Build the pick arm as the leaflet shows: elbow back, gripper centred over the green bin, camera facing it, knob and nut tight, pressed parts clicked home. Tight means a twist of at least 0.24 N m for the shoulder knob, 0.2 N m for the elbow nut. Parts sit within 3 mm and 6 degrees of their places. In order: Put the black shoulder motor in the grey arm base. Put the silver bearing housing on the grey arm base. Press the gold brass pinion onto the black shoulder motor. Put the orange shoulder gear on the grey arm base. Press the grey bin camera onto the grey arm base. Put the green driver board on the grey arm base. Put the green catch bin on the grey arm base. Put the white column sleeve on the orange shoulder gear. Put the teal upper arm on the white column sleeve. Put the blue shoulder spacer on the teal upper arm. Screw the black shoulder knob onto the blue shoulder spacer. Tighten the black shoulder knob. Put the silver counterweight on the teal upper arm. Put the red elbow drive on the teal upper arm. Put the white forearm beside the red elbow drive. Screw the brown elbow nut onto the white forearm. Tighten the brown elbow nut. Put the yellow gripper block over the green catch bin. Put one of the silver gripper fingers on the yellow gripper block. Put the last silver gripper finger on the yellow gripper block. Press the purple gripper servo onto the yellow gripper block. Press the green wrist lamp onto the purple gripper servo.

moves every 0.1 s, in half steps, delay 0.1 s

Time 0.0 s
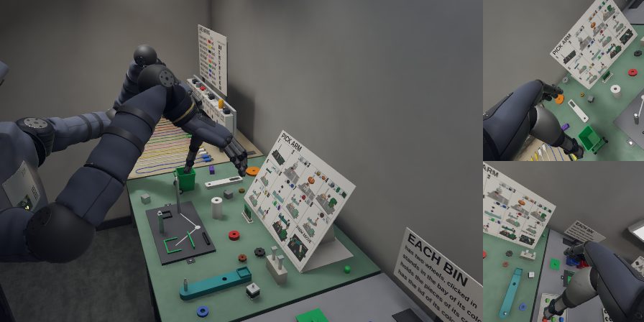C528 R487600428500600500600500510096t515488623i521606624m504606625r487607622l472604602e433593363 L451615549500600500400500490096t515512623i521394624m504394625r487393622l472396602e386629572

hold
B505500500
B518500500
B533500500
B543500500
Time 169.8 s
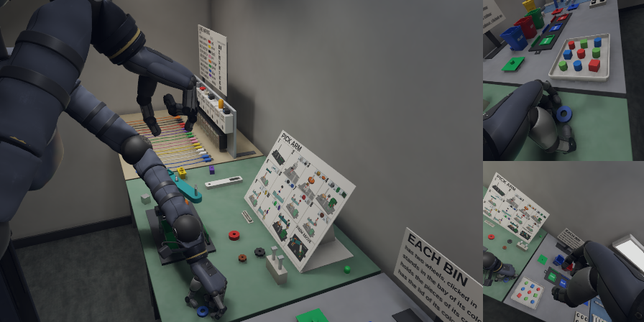C528 R473560390500600500593500537023t514521624i515574625m506543574r490540566l479539559e429563324 L479700414483595474416500554027t516482607i516423607m506456574r490460566l478461560e423626501

hold
hold
Lt500498500i500505500
Li500505500
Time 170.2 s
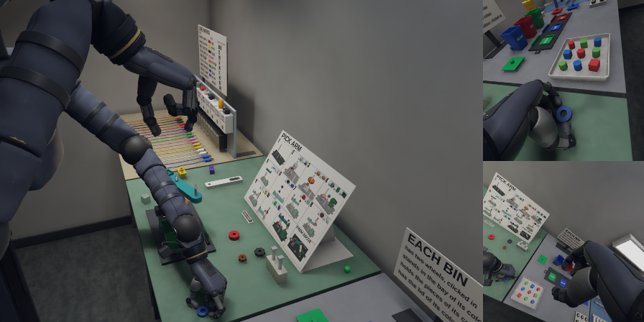C528 R473560390500600500593500537023t514521624i515574625m506543574r490540566l479539559e429563324 L479700414483595474416500554019t517477607i517429607m506456574r490460566l478461560e423626501

Li500505500
Lt499504500i501505500
Li501505500
Li501505500
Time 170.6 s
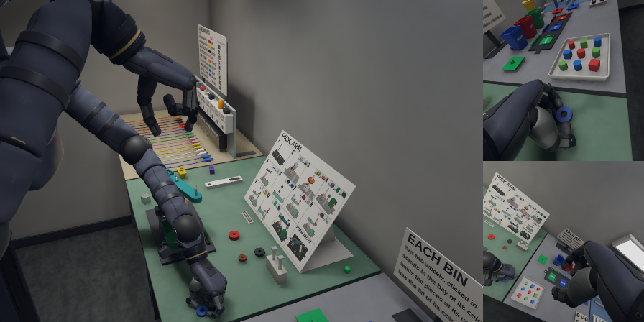C528 R473560390500600500593500537023t514521624i515574625m506543574r490540566l479539559e429563324 L479700414483595474416500553018t517479606i518435608m506456574r490460566l478461560e423626501

Li500505500
Li500505500
Lt500499500i500501500l501500499
Lt500496499i501502498m500500498r500500498l501500498
Lt500494499i501503498m500500497r500500497l501500497
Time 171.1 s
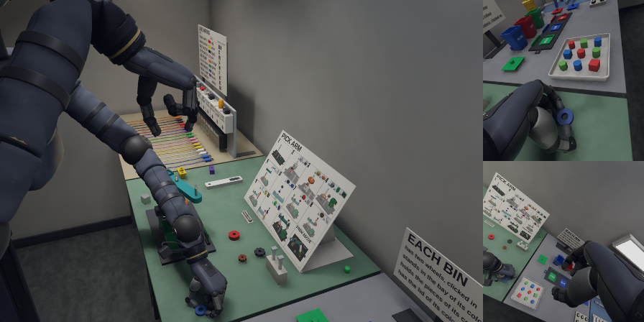C528 R473560390500600500593500537023t514521624i515574625m506543574r490540566l479539559e429563324 L479700414483595474416500554017t517480606i518439608m506456574r490460566l479461559e423626501

Lt500496499m500500497
Li500504499m500500497r500500497l501500497
Li500505498m500500497r500500497
Lt499499499i500504498m500500497l500500498
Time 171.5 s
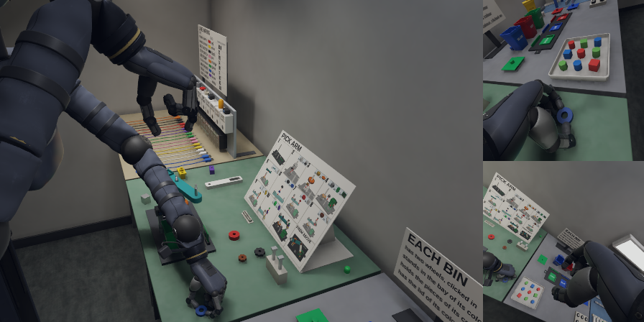C528 R473560390500600500593500537023t514521624i515574625m506543574r490540566l479539559e429563324 L479700414483595474416500554015t517477606i518438608m506456570r490460563l479461556e423626501

Lm500500497r500499498l500499499
hold
hold
L500474500
L499446504500502500500
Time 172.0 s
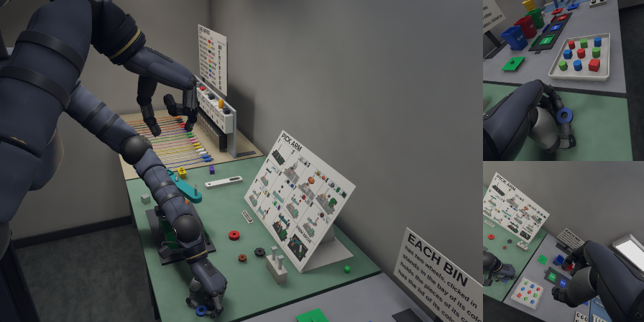C528 R473560390500600500593500537023t514521624i515574625m506543574r490540566l479539559e429563324 L479699414483595474416499553016t517478606i518438608m507456567r490459560l479460555e423625502

L492428529500508500500e519476561
L483428558500514500500t500499500e517470588
L478438579500518502500t500498500i501505498r500499499l500500499e509466601
L477448594500522502500m500499499r500499498l500499499
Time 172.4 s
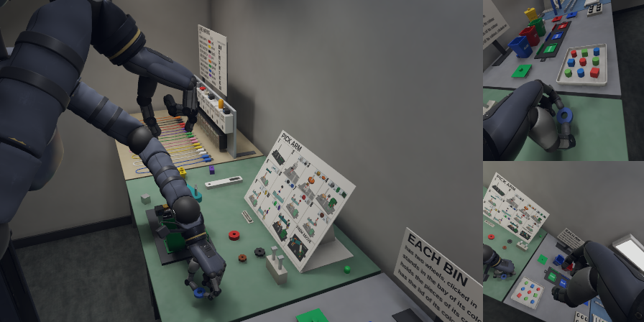C528 R473560390500600500593500537023t514521624i515574625m506543574r490540566l479539559e429563324 L476685422482595476419500559016t517478606i518438608m507456567r490459560l479460555e426620519

L474454599499524502500t500497499i501506498m500499498l500499498
L472458597499526502500t499496498i501506497m500499498r500499498
L471456593500526502500i501507497m500500497r500499498l500499498
L472452591500524500500m500500498r500499498
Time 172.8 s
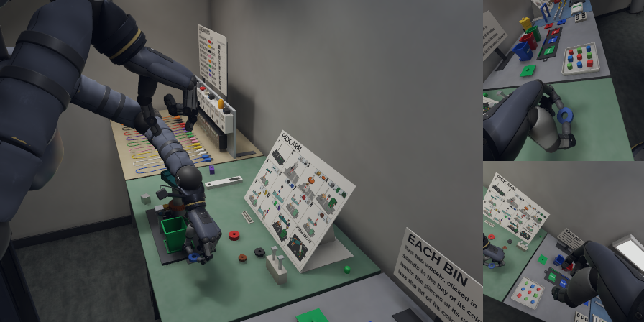C528 R473560390500600500593500537023t514521624i515574625m506543574r490540566l479539559e429563324 L471675444478595479431500572015t517477607i518437608m507455565r490458558l479459553e423611540

L472454591500524500500
L471458595500524502500l500500499e468460571
L469458596499524502500e465460568
L469456596499524502500
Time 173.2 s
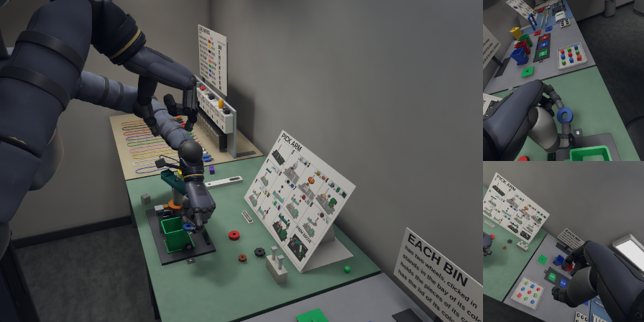C528 R473560390500600500593500537023t514521624i515574625m506543574r490540566l479539559e429563324 L464665464475595484445500583015t517476607i518437609m507455563r490457557l478458551e416603557

L469456596500526502500
L469458596500526502500
L467460594499524502500
L467460596499524502500
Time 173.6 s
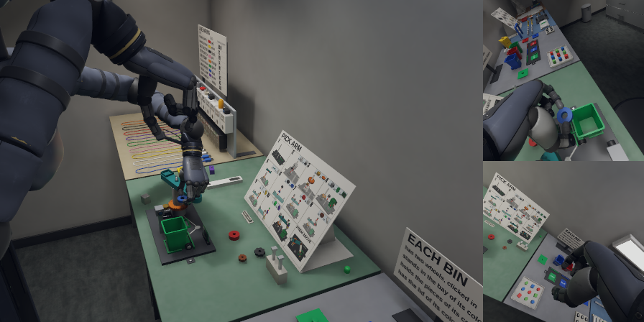C528 R473560390500600500593500537023t514521624i515574625m506543574r490540566l479539559e429563324 L457656485472595489461499592015t517476607i518437609m507455563r490457557l478458551e406597568

L468462600500526500500
L470472606500526500500e456470533
L471494603500524502500e461476526
L473516593500522502500e469488518
